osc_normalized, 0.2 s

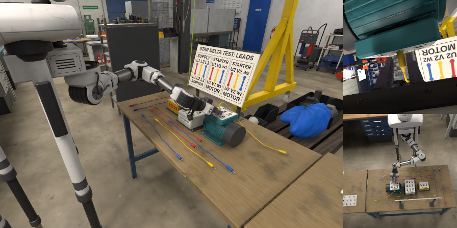R 805 -198 171, 88 -12 -46, 14 99 0, 25. Base. Camera 138 -777 610, 48 74 -47, 83 -55 -1

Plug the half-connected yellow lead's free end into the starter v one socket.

[-0.007, 0.002, 0.008, 0.000, 0.000, 0.000, 0.62, 0.000, 0.000, 0.000]
